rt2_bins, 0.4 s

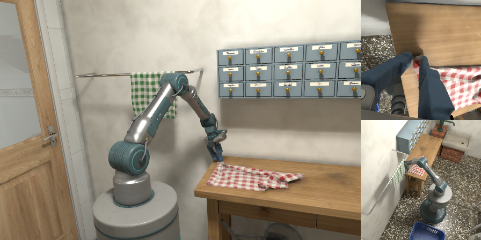R 298 -586 876, -12 -22 -97, -89 -40 20, 22. Camera -977 181 1509, 90 -37 -25, -40 -92 -7

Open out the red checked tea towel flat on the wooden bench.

0 145 147 128 128 127 126 193
